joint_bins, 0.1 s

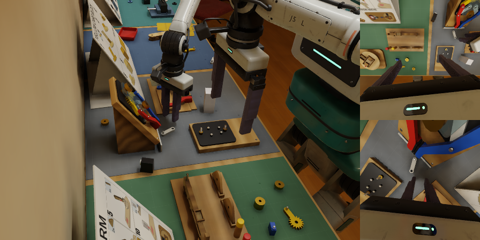R joints -63 141 44 100 -73 60 -160, 469 -247 32, 0 0 -100, 46 -89 0, 30. L joints 121 17 -98 86 119 -93 68, 439 40 257, 0 0 -100, 0 -100 0, 128. Torso joints 294. Base. Camera 780 531 700, -31 -71 -64, -93 37 5

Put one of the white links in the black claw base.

128 131 129 126 130 128 132 60 128 128 128 128 128 128 128 255 128 128 128 128
